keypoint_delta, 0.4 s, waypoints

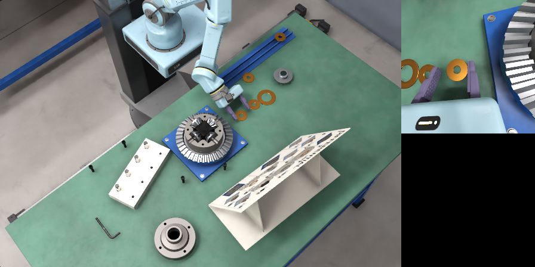R 71 1431 881, 55 60 -58, -73 0 -69, 54. Base. Camera 1453, -3 87 49, 100 4 0

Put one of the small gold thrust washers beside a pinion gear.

R500510500
